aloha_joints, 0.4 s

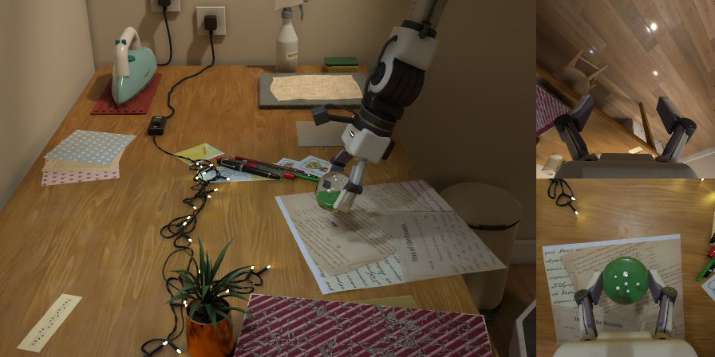R joints 108 15 80 -73 -14 -90, 675 -426 818, 34 -25 -91, -58 -81 1, 69. L joints 122 0 68 0 -53 0, 681 248 988, 0 0 -100, 0 100 0, 96. Torso joints 685. Camera 1439 154 1366, -63 -61 -48, -70 72 0
[2.131, -0.001, 1.195, -0.003, -0.929, 0.004, 1.00, 1.889, 0.270, 1.391, -1.277, -0.240, -1.576, 0.71, 0.685]

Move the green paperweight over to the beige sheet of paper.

[2.133, 0.001, 1.200, -0.002, -0.927, 0.002, 1.00, 1.749, 0.220, 1.198, -0.972, -0.222, -1.877, 0.52, 0.685]
